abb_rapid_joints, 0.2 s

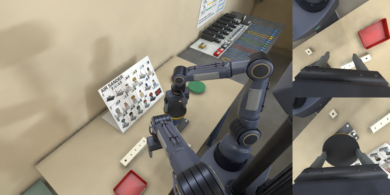R joints -41 18 -21 99 -13 72 61, 405 -116 185, 0 0 -100, 57 82 0, 96. L joints -17 7 10 119 -21 66 3, 324 133 149, 0 0 -100, 57 82 0, 75. Torso joints 480. Base. Camera 89 508 969, 44 -54 -72, -77 -63 -1
T_ROB_R: MoveAbsJ [-41.3,17.8,-20.7,99.4,-13.0,71.6,60.6], vmax, fine, tool0;
T_ROB_R: g_MoveTo 96.1;
T_ROB_L: MoveAbsJ [-17.2,6.7,9.7,118.5,-20.7,65.7,2.8], vmax, fine, tool0;
T_ROB_L: g_MoveTo 75.2;
Set_torso [480.3];
Set_base [0.0,0.0,0.0];

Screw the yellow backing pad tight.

T_ROB_R: MoveAbsJ [-44.9,18.3,-25.4,99.9,-11.6,70.8,88.7], vmax, fine, tool0;
T_ROB_R: g_MoveTo 96.0;
